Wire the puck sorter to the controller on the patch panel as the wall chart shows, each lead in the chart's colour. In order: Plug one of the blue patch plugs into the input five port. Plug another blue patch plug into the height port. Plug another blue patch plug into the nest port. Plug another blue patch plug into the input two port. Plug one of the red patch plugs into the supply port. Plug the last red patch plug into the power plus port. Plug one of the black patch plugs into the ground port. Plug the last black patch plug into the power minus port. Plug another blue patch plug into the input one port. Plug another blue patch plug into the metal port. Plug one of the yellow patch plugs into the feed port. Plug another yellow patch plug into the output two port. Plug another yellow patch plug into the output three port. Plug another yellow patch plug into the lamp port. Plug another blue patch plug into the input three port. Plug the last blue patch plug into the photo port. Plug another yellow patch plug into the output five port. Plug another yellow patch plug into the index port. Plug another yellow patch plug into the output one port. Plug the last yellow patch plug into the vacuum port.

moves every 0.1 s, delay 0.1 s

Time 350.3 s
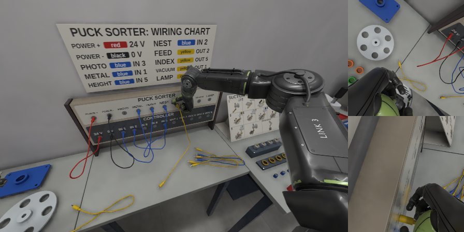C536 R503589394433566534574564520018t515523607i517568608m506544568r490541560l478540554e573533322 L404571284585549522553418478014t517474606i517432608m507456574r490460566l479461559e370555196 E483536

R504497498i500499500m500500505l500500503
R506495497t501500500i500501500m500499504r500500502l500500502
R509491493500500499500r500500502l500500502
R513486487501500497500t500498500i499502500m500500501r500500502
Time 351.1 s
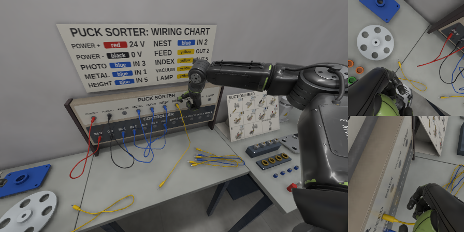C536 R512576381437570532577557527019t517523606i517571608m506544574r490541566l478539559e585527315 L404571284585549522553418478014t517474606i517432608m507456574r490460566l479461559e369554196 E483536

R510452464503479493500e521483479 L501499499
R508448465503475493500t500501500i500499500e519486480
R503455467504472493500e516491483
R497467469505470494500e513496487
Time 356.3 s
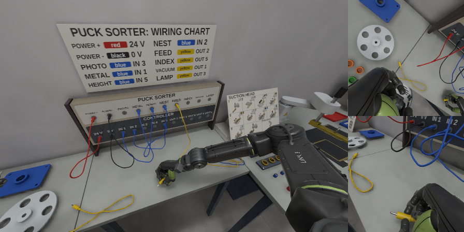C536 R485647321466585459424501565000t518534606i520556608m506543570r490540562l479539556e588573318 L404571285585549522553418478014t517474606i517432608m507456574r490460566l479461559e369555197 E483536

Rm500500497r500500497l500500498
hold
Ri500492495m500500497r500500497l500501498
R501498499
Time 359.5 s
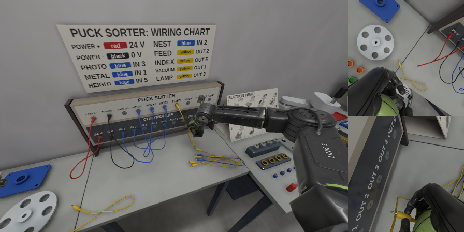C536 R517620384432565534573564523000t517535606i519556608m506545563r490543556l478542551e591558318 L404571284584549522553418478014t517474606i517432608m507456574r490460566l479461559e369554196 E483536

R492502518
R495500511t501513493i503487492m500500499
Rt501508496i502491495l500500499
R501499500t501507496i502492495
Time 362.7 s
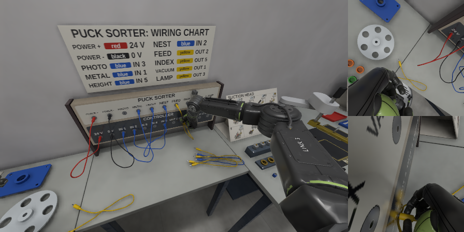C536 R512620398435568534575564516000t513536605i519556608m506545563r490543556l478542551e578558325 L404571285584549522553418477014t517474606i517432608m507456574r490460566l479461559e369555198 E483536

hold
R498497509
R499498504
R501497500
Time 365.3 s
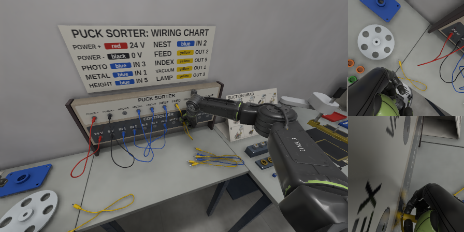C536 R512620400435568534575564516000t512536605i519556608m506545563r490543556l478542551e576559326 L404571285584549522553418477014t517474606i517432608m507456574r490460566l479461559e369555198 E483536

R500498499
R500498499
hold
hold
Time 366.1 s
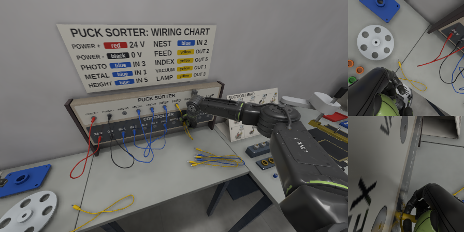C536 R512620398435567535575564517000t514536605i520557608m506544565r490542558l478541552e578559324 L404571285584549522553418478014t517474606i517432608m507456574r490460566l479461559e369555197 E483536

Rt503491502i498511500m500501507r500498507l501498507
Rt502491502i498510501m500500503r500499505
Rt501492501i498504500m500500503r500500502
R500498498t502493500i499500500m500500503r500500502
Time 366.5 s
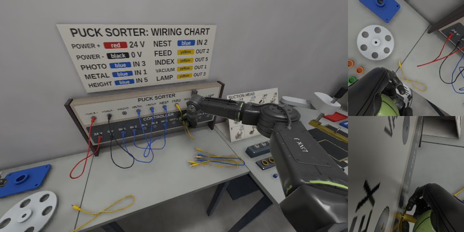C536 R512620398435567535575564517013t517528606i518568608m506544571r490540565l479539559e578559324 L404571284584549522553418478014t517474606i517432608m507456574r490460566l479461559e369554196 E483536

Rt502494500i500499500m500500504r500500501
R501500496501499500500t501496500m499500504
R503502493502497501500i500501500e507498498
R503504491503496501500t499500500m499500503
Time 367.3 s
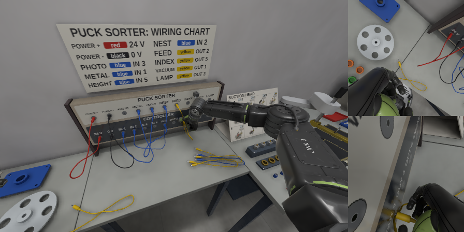C536 R513620394432565534573564523017t517524606i517569608m506544576r490540566l479539559e582558322 L404571284584549522553418478014t517474606i517432608m507456574r490460566l479461559e369554196 E483536

R501499499t500504500i500495500m501500498
Rt500504500
Rt500504500i500495500m500500499
Rt500503500i501495500
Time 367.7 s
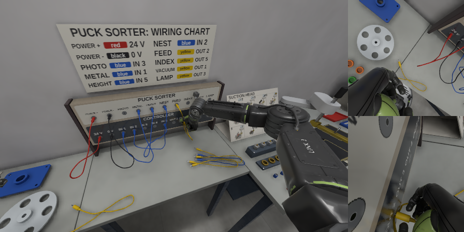C536 R513620394432565534573564523011t517528607i518564608m507544574r490540566l479539559e582558322 L404571284585549522553418478014t517474606i517432608m507456574r490460566l479461559e369554196 E483536

Ri501495500
Rt500498500i501495500
Rt500496500i501495500
Ri500495500
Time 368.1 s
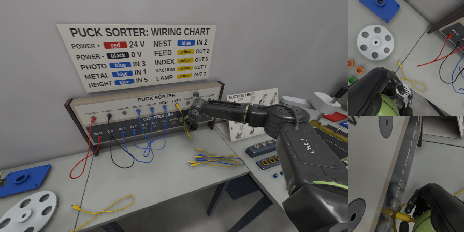C536 R513620394432565534573564523008t517528606i519558608m506544574r490540566l479539559e582558322 L404571284585549522553418478014t517474606i517432608m507456574r490460566l479461559e369554196 E483536

Ri500495500
Ri500495500
Rt500502499i500498499
Rt500509497i501493495m500500498r500501498l500501499
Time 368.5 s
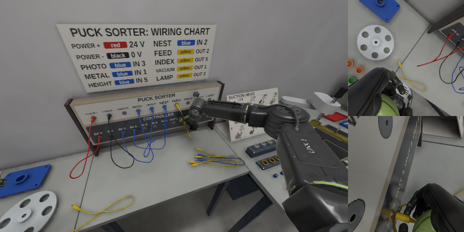C536 R513620394432565534573564523008t517526606i519554608m506544574r490540566l479539559e582558322 L404571284584549522553418478014t517474606i517432608m507456574r490460566l479461559e369554196 E483536

Rt501515495i503488492m500500497r500500497l500500498
Rt502518492i504484489m500500497r500500497l501500497
Rt502516493m500500497r500500497l501500497
Rt502516492i504483489m500500497r500500497
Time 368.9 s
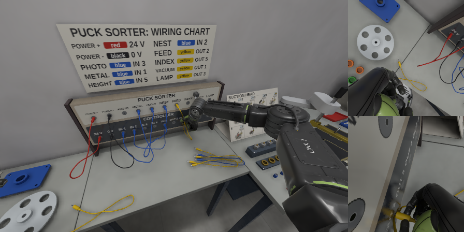C536 R513620394432565534573564523001t518533606i519554607m506544571r490540563l479539556e582558322 L404571284585549522553418478014t517474606i517432608m507456574r490460566l479461559e369554196 E483536

Ri504482489m500500497r500500497l500500498
Rt502516491m500500497r500500497l500500498
Ri504481488m500500497l500500498
Ri504481487m500500497r500501497l500501498
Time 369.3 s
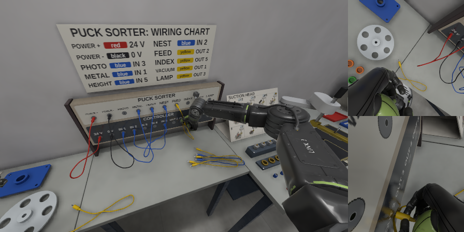C536 R513620394432565534573564523000t518534606i519554609m507544567r490540559l479539554e582558322 L404571285584549522553418478014t517474606i517432608m507456574r490460566l479461559e369555197 E483536

hold
R501499498m500500497l500501498
R502499495
R503499491500499500500t502517490i504480486m500501498r499501499l500501499
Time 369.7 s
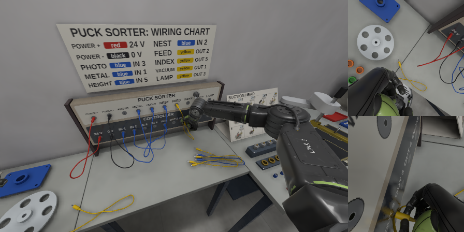C536 R513620394432565534573564523000t518534606i519554609m507544564r490541557l479540552e583558322 L404571284585549522553418478014t517474606i517432608m507456574r490460566l479461559e369555196 E483536

R505500487
R506499485
R505499487r500501499l500501500
R503499493
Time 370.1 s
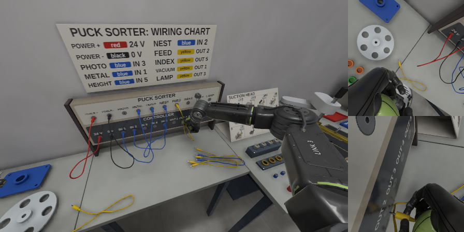C536 R515620389432565534573564523001t518534606i519554609m507545563r490542557l478541551e587558320 L404571284584549522553418477014t517474606i517432608m507456574r490460566l479461559e369554196 E483536

hold
hold
R500499499
hold
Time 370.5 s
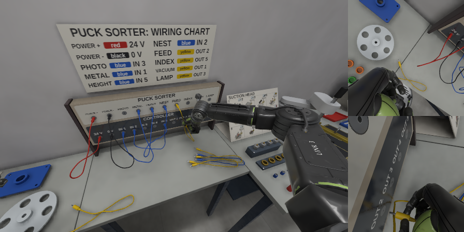C536 R515621389432565534573564523001t518534606i519554609m507545563r490542556l478542551e587558320 L404571285585549522553418478014t517474606i517432608m507456574r490460566l479461559e369555196 E483536

hold
R501499499
R503500497
R507501492
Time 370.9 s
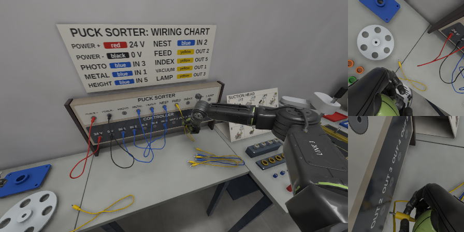C536 R515621388432565534573564523001t518534606i519554609m507545563r490542556l478542551e587558320 L404571284585549522553418478014t517474606i517432608m507456574r490460566l479461559e369554196 E483536

R515500485
R522499479
R527498479
R530498481e527496482
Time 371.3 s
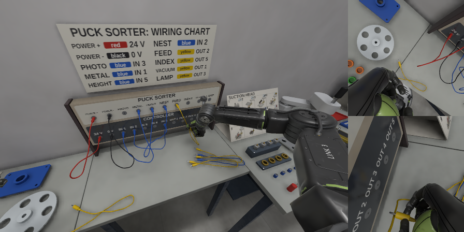C536 R523621381432565534573564523001t518534606i519554609m507545563r490542556l478542551e597558314 L404571284585549522553418478014t517474606i517432608m507456574r490460566l479461559e369554196 E483536

R529499485
R523499489
R514500493
hold
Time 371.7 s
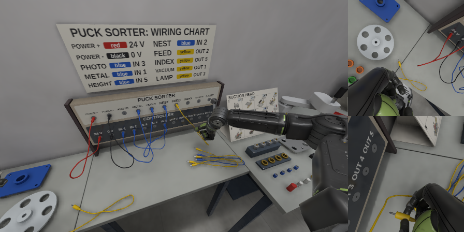C536 R533621376432565534573564523001t518534606i519554609m507545563r490542556l478542551e604558308 L404571285584549522553418478014t517474606i517432608m507456574r490460566l479461559e369555197 E483536

R501499499
hold
hold
hold
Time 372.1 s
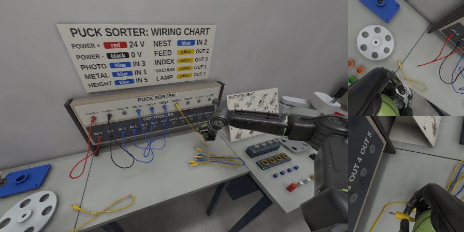C536 R533621376432565534573564523001t518534606i519554609m507545563r490542556l478542551e605558308 L404571285585549522553418478014t517474606i517432608m507456574r490460566l479461559e369555197 E483536

hold
hold
R500494503500502500500
R498488508500505500500
R495480513500508500500
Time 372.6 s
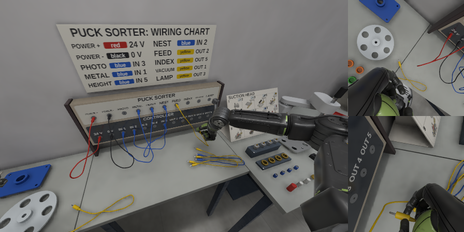C536 R533619377433565535573564522001t518534606i519554609m507545563r490542556l478542551e603557309 L404571285584549522553418478014t517474606i517432608m507456574r490460566l479461559e369555197 E483536

R492475516500510500500
R491475519500509500500
R491480520500507500500
R491488520500504500500
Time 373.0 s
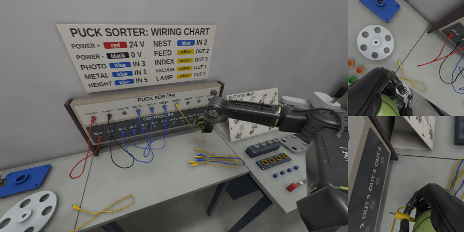C536 R530610385438565543576564512001t518534606i519554609m507545563r490542556l478542551e597554314 L404571285584549522553418478014t517474606i517432608m507456574r490460566l479461559e369555197 E483536

R490493519501502500500e483495511
R492497514
R494498510
hold
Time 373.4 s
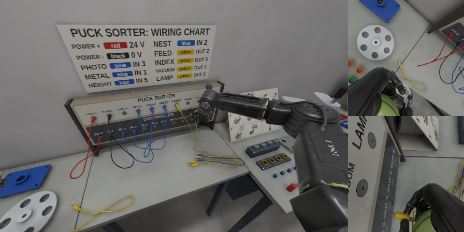C536 R526608393439565545576564510001t518534606i519554609m507545563r490542556l478542551e591553318 L404571284584549522553418478014t517474606i517432608m507456574r490460566l479461559e369554196 E483536

hold
R501498499
hold
hold
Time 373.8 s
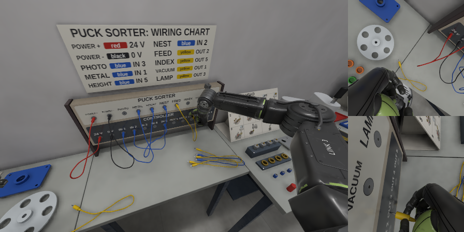C536 R525608394439565545576564510001t518534606i519554609m507545563r490542556l478542551e590553318 L404571284584549522553418478014t517474606i517432608m507456574r490460566l479461559e369554196 E483536

hold
R497503498500499500500
R492507496
R487511495500498500500
R484512494500497500500
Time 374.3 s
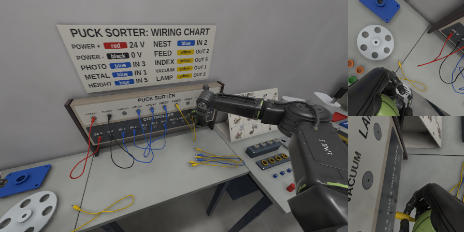C536 R522611393438565544576564512001t518534606i519554609m507545563r490542556l478542551e588555319 L404571284584549522553418478014t517474606i517432608m507456574r490460566l479461559e369554196 E483536

R485513494500496500500
R487513495500495501500
R491514496500494501500
R494513497500493500500
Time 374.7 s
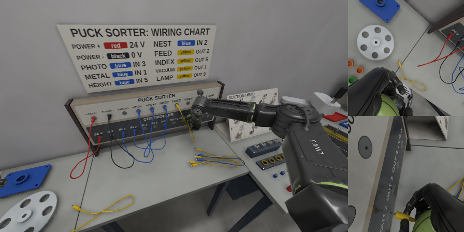C536 R516617391435565540574565517001t518534606i519554609m507545563r490542556l478542551e586558320 L404571284585549522553418478014t517474606i517432608m507456574r490460566l479461559e370554196 E483536

R496510498500493500500
R498508498500494500500
hold
R501500499500499500500
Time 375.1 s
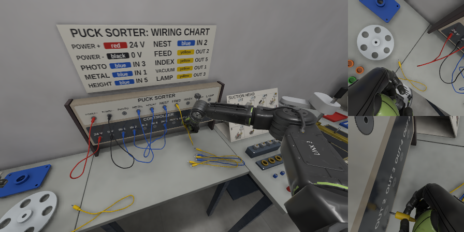C536 R514621390432565534573564523001t518534606i519554609m507545563r490542556l478542551e586559321 L404571284584549522553418478014t517474606i517432608m507456574r490460566l479461559e369554196 E483536

hold
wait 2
R501499501
R502499503e497497502
R501500504
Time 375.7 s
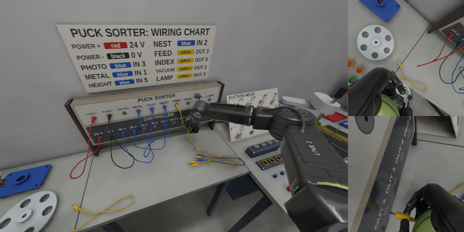C536 R514621390432565534573564523001t518534606i519554609m507545563r490542556l478542551e585559321 L404571284584549522553418478014t517474606i517432608m507456574r490460566l479461559e369555196 E483536

R500499504
R499499504
R499499504
R499498504499502500500
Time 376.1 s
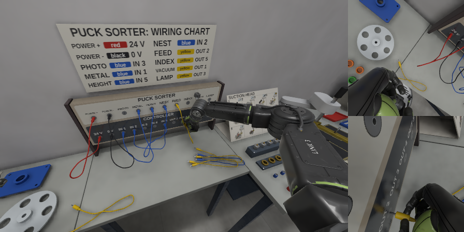C536 R514620392432565534573564523001t518534606i519554609m507545563r490542556l478542551e584558322 L404571284584549522553418478014t517474606i517432608m507456574r490460566l479461559e369555196 E483536

R499498504498502500500
R499498503
R500499502500501500500
hold
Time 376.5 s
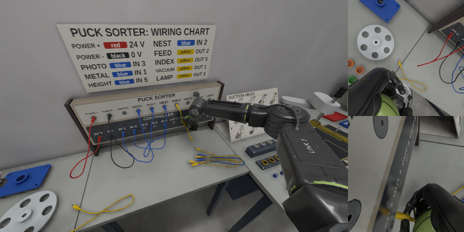C536 R513620394433566534574565520001t517534606i519554609m507545563r490542556l478542551e582558323 L404571285585549522553418478014t517474606i517432608m507456574r490460566l479461559e369555197 E483536

hold
hold
R500498504499501499500
R498497506
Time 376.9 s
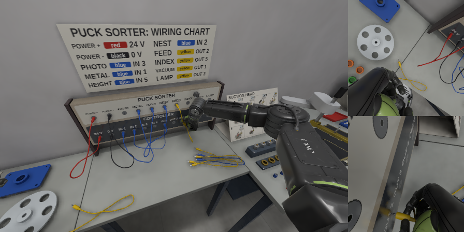C536 R513620394434566534574564519000t516534606i519554609m507545563r490542556l478542551e581558323 L404571285584549522553418478014t517474606i517432608m507456574r490460566l479461559e369555197 E483536

R498496508499501500500
R497496509
R497498509
R497500507
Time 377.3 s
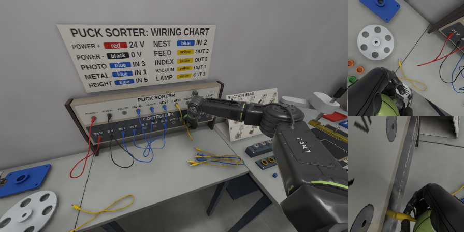C536 R512620396434567534575564517000t516534606i519554609m507545563r490542556l478542551e579559324 L404571285584549522553418478014t517474606i517432608m507456574r490460566l479461559e369555198 E483536

R499499507
R500499508
R499498509
R498497510
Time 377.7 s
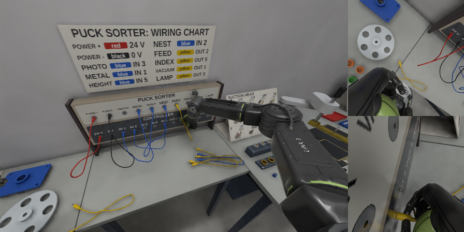C536 R512620397434567534575564517000t515534606i519554609m507545563r490542556l478542551e578559325 L404571285584549522553418477014t517474606i517432608m507456574r490460566l479461559e369555198 E483536

R497498510
hold
R499499505
R500499501
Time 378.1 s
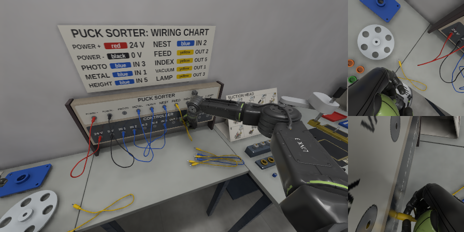C536 R512620397434567535575564517000t515534606i519554609m507545563r490542556l478542551e578559325 L404571285584549522553418477014t517474606i517432608m507456574r490460566l479461559e369555198 E483536

R500499501
hold
R500498502
hold
hold
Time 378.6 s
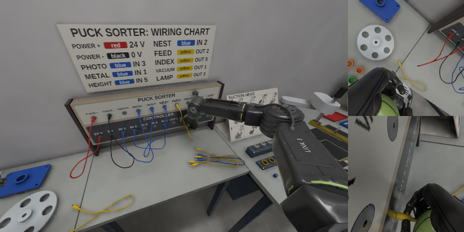C536 R513620396434567534575564518000t516534606i519554609m507545563r490542556l478542551e579559324 L404571285585549522553418478014t517474606i517432608m507456574r490460566l479461559e369555197 E483536

R500498501
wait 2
R501498502t504516492i504481487r500501500
Rt503511494i503487491m500500502r500500502l500499501
Rt502501498i500502497m500499507r500499504l500499502
Rt502495501i499512499r500499506l501498507
Rt502493501i499513499r500499504
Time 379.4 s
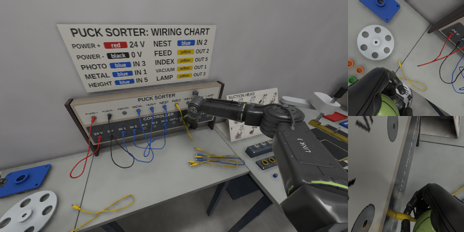C536 R513620396434567534574564518001t516534606i518557608m507544567r490542559l478541553e580559324 L404571285585549522553418478014t517474606i517432608m507456574r490460566l479461559e369555197 E483536

Rt501492502i498512500m500500502l501499505
Rt500495500i499504500m500500505r500500502
Rt500499499r500500502l500500502
Rt500500499r500500502
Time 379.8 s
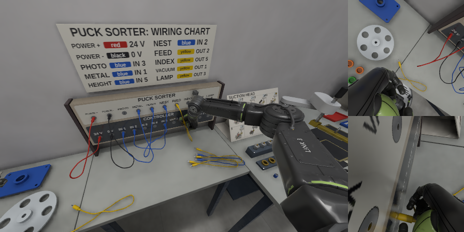C536 R513620396434567534574564518015t517526607i517569608m507543572r490541563l479539559e580559323 L404571284585549522553418478014t517474606i517432608m507456574r490460566l479461559e369554196 E483536

R502497499r500500502
R505495498
R510489498r500499501
R516483498t500499500i500501500r500499501
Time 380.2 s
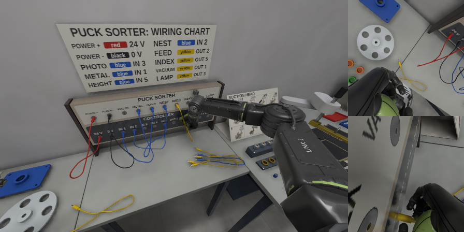C536 R514619396434567534575564518015t517526606i517568608m507544574r490541565l478540560e582558322 L404571284585549522553418478014t517474606i517432608m507456574r490460566l479461559e370554196 E483536

R521479495e518488491
R525477490 Le499501502
R526479482
R526484473500498499500
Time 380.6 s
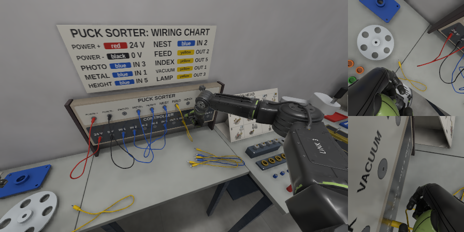C536 R524609392434567535575564518016t517525606i517569608m507544575r490540566l479540560e591554318 L404571284585549522553418478014t517474606i517432608m507456574r490460566l479461559e369554196 E483536

R524488464502492497500
R522493456503485494500e534495473
R520496451504477491500
R518497449506470489500t500501500i500499500
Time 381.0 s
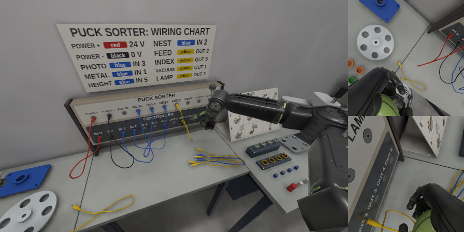C536 R533606377434570527575559531016t517525606i517569608m507544575r490540566l479540560e606552306 L404571284585549522553418478014t517474606i517432608m507456574r490460566l479461559e369555197 E483536

R516497447509466488500
R513496448511465489500
R510502452513464490500
R507512460514464492500
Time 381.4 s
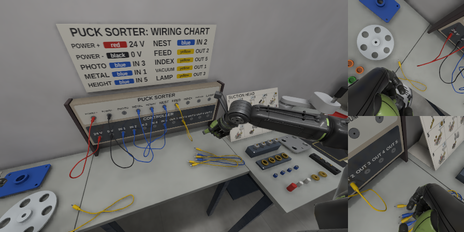C536 R539605354439579506557539572015t518526606i517568608m507544575r490540566l479540560e620555289 L404571285585549522553418478014t517474606i517432608m507456574r490460566l479461559e369555197 E483536

R501527473515464494500
R496540487515465496500
R491551498515466498500
R489557504515468500500
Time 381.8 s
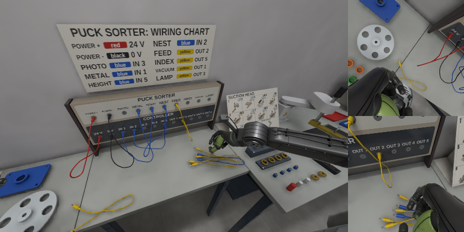C536 R538622345447584492507514599015t518526606i517568608m507544575r490540566l479540560e623559282 L404571285584549522553418478014t517474606i517432608m507456574r490460566l479461559e369555198 E483536

R489552504512475501500e489507523
R490542503508483501500e487507524
R492528501505491501500
R495517498502496501500
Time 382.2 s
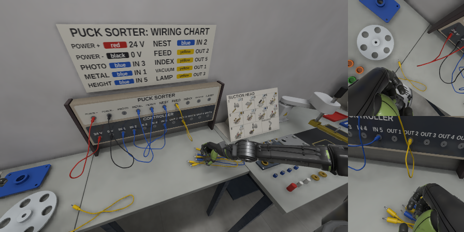C536 R534639345448585488480501598015t518526606i517568608m507544575r490540566l479540560e619562290 L404571285584549522553418478014t517474606i517432608m507456574r490460566l479461559e369555197 E483536

R498507498
hold
hold
hold
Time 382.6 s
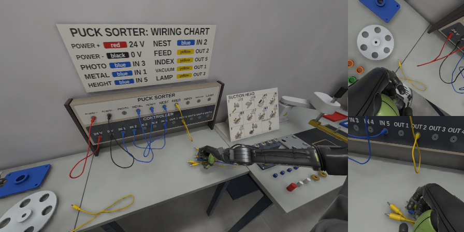C536 R533642345448585488478500598015t518526606i517568608m507544575r490540566l479540560e618563291 L404571285584549522553418478014t517474606i517432608m507456574r490460566l479461559e369555197 E483536

hold
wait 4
R492504498502503500500
R485509496505507500500
R480514493508509501500
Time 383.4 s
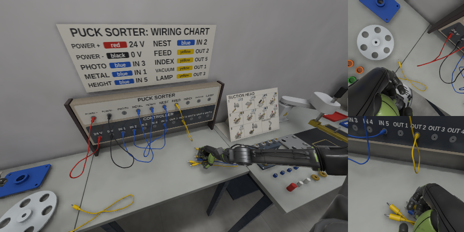C536 R531644345448585491481498598015t518526606i517568608m507544575r490540566l479540560e617567291 L404571285584549522553418478014t517474606i517432608m507456574r490460566l479461559e369555197 E483536

R479514494509510501500
R484513496507507501500
R493511498503504501500
R499509498
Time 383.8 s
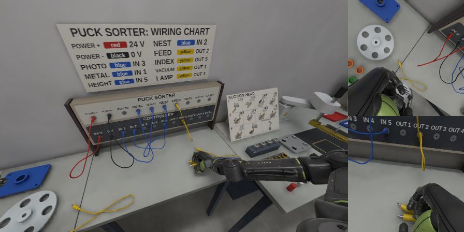C536 R524650344447584506492488599015t518526606i517568608m507544575r490540566l479540560e614577293 L404571285584549522553418478014t517474606i517432608m507456574r490460566l479461559e369555197 E483536

R502507497498500500500
R505504494495500500500
R507503491492500499500
R509504490492500499500
